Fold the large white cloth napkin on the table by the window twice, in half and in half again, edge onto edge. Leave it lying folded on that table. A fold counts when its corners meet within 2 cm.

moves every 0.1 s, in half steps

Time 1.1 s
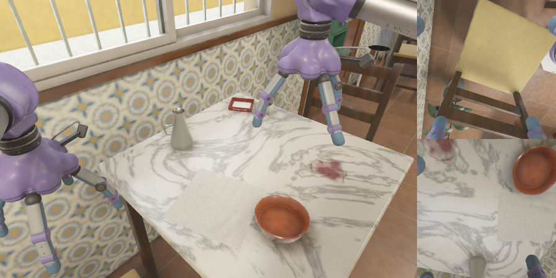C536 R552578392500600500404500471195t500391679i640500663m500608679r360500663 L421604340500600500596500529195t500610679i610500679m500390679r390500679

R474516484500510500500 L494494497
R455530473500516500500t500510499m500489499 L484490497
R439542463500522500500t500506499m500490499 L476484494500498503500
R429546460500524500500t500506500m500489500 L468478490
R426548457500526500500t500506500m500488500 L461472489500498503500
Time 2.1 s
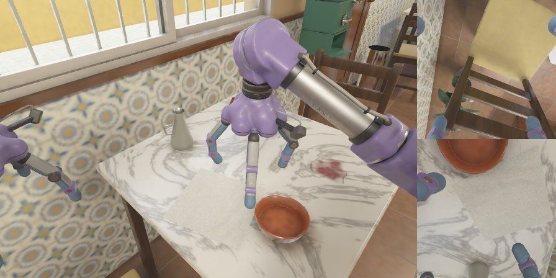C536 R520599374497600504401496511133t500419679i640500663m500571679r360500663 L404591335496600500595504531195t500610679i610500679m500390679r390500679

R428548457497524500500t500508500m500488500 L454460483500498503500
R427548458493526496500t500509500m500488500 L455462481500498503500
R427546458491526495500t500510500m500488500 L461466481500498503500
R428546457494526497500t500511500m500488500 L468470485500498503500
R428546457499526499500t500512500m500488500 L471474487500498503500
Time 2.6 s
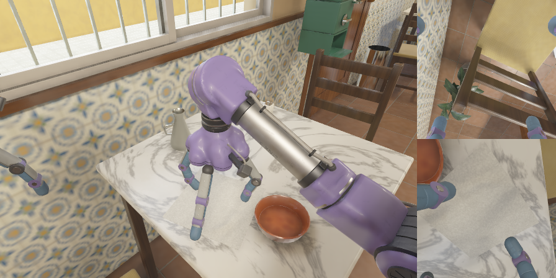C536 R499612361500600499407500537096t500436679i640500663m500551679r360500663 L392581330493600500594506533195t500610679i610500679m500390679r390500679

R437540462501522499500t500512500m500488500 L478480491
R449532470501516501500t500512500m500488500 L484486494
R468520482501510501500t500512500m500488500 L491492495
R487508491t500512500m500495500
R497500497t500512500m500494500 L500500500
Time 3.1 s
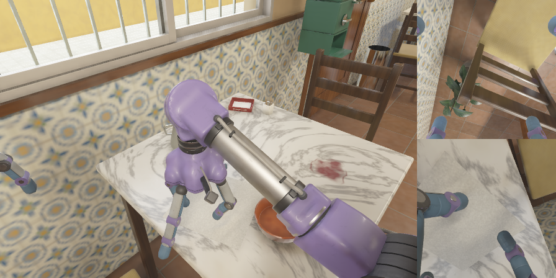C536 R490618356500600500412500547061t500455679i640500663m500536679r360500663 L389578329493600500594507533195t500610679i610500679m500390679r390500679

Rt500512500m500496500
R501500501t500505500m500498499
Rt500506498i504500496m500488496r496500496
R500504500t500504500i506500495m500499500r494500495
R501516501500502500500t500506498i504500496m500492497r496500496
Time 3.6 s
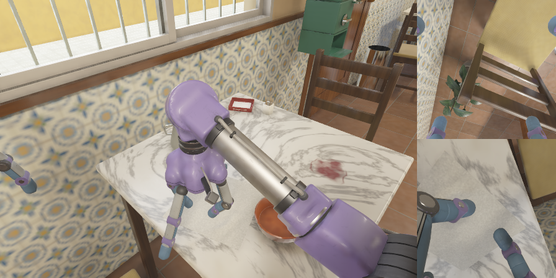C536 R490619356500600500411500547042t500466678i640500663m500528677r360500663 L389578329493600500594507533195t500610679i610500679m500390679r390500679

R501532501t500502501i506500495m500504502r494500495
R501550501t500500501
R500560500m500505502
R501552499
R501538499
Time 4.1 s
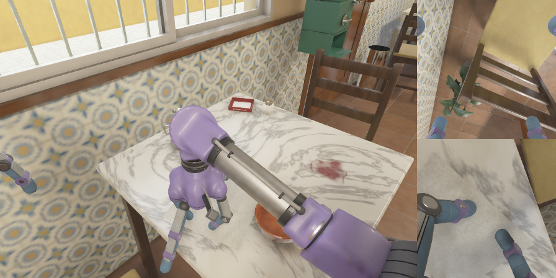C536 R490632356500600500412500547045t500468679i646500657m500532679r354500657 L389578329492600500594507533195t500610679i610500679m500390679r390500679

R500524500
R500516500
R500510500
R500510500
hold
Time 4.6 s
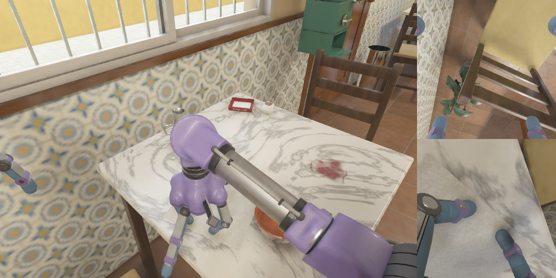C536 R490635356500600500412500547044t500468679i646500657m500532679r354500657 L389578329493600500594507533195t500610679i610500679m500390679r390500679

hold
hold
R500504500
hold
R501506499
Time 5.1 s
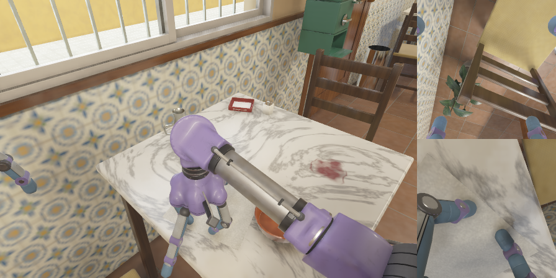C536 R490635356500600500412500547044t500468679i646500657m500532679r354500657 L389578329492600500594507533195t500610679i610500679m500390679r390500679

R501508499m500501500
Rm500502501
hold
R500508500t500499501
hold
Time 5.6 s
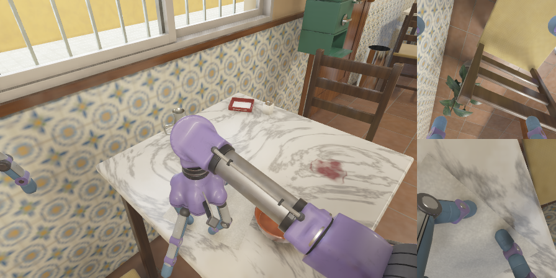C536 R490635356500600500412500547043t500468678i646500657m500531678r354500657 L389578329492600500594507533195t500610679i610500679m500390679r390500679

hold
R501506499
R501502499t500504501m500497501
hold
Rt500505500m500495500
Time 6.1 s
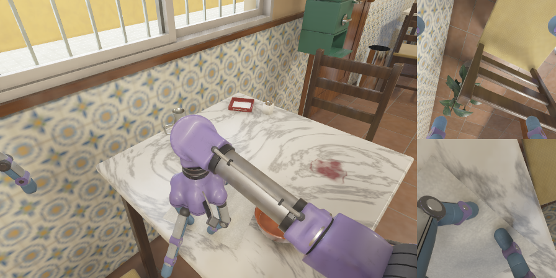C536 R490635356500600500412500547038t500472679i646500657m500530679r354500657 L389578329493600500594507533195t500610679i610500679m500390679r390500679

Rt500506500m500495500
Rt500505500m500495500
Rt500505500m500495500
Rt500505500m500495500
Rt500505500m500495500
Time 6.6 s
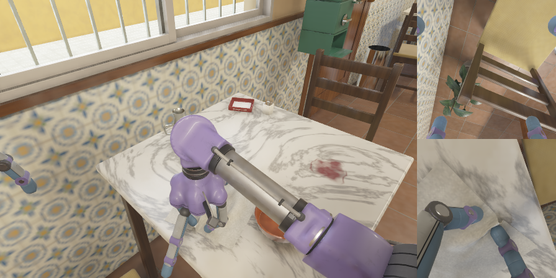C536 R490635356500600500412500547020t500481679i646500657m500521679r354500657 L389578329492600500594507533195t500610679i610500679m500390679r390500679

Rt500505500m500495500
Rt500505500m500495500
Rt500504500m500495500
Rt500504500m500496500
Rt500504500m500496500
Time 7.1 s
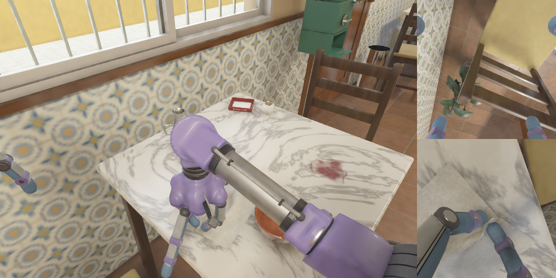C536 R490635356500600500412500547005t500489678i646500657m500513678r354500657 L389578329492600500594507533195t500610679i610500679m500390679r390500679

Rt500504500m500496500
Rt500504500m500496500
Rt500504500m500496500
Rt500505500m500495500
Rt500501499m500498499
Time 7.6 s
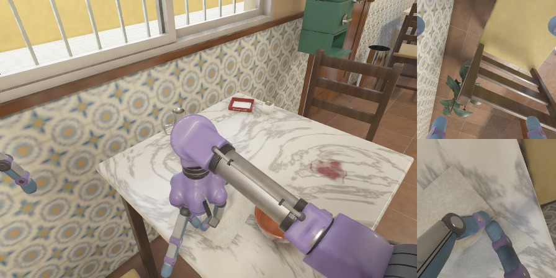C536 R490635356500600500412500547000t500492680i646500657m500511680r354500657 L389578329492600500594507533195t500610679i610500679m500390679r390500679

Rt500512493i498500502m500484491r502500502
Rt500521487i494500505m500471481r506500505
Rt500527482i492500507m500463472r508500507
Ri492500506r508500506
Ri492500506r508500506
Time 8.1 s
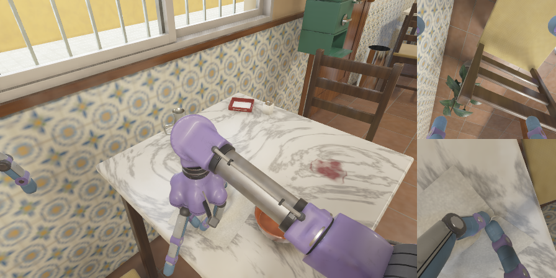C536 R490635356500600500412500547000t500493680i637500665m500511680r363500665 L389578329492600500594507533195t500610679i610500679m500390679r390500679

Ri492500506r508500506
Ri492500505r508500505
Ri492500505r508500505
Ri494500504r506500504
Ri493500504r507500504
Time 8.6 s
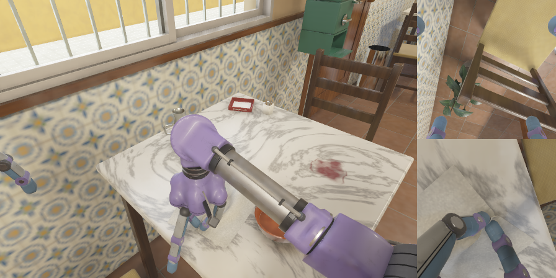C536 R490635356500600500412500547000t500493680i626500672m500511680r374500672 L389578329492600500594507533195t500610679i610500679m500390679r390500679

hold
Ri497500501r503500501
Ri497500501r503500501
Ri497500501r503500501
Ri496500502r504500502
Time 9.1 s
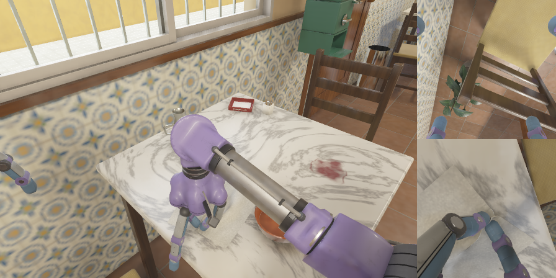C536 R490635356500600500412500547000t500493680i619500675m500511680r381500675 L389578329492600500594507533195t500610679i610500679m500390679r390500679

R501502499i496500502r504500502
R503484500
R504460501500504500500
R511434502500512500500
R517420502500522500500r501500500
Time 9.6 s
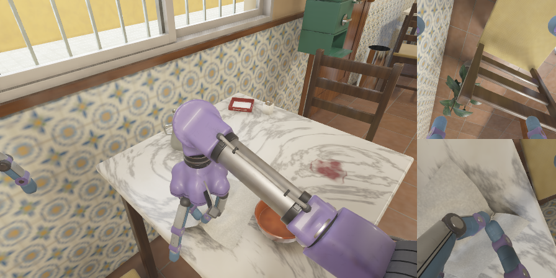C536 R492625356500600501415499552000t500493680i616500677m500511680r384500677 L389578329493600500594507533195t500610679i610500679m500390679r390500679

R526422502500536503500
R534430501502550504500
R533442503502558504500
R507468504500570503500
R475494504497580500500
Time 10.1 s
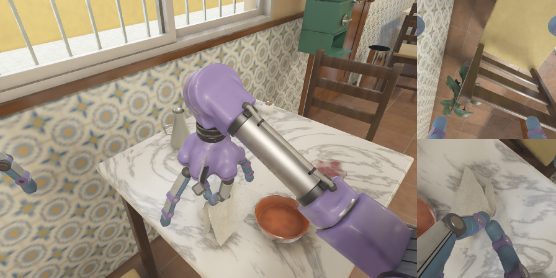C536 R497611357497600503453496588000t500493680i616500677m501511680r385500677 L389578329492600500594507533195t500610679i610500679m500390679r390500679

R434514510494582497500
R405524519493576496500
R404532532496552496500
R419534542500528500500
R435536551503508503500
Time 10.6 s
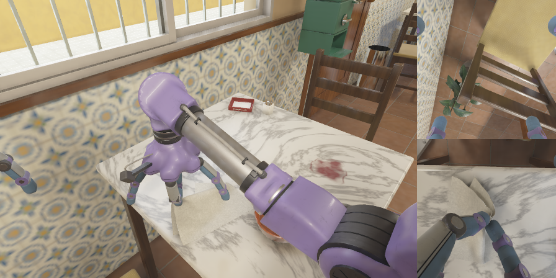C536 R475619364501600499500501600000t500493680i616500677m501511680r385500677 L389578329492600500594507533195t500610679i610500679m500390679r390500679

R445540558503494503500
R452546565503478503500
R462546568503468503500
R472540564503464503500
R483532552503466503500
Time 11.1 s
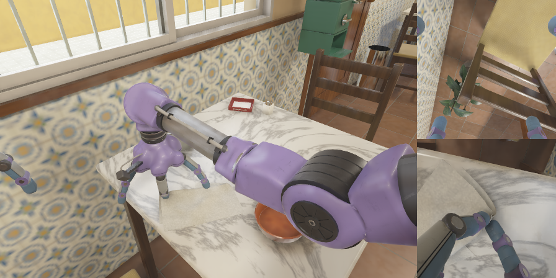C536 R465630380501600499478501598000t500493680i616500677m501511680r385500677 L389578329492600500594507533195t500610679i610500679m500390679r390500679

R493518529503478503500
R499506510503490503500
R500500503
hold
R500500503
